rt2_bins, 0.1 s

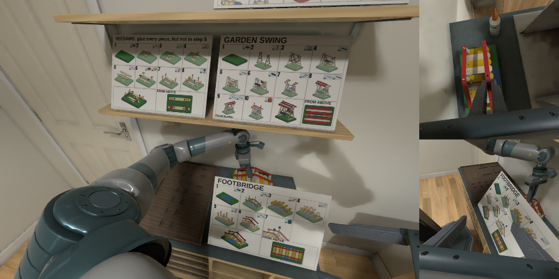R 393 -61 344, -1 71 -71, 100 1 0, 113. L 662 257 118, 16 -27 -95, -87 -49 -1, 11. Base. Head 42 36. Camera 121 59 741, 60 54 -59, 67 -74 0

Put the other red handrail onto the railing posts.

0 128 128 128 128 128 128 31 128 128 127 127 130 128 240 128 128 128 128 128
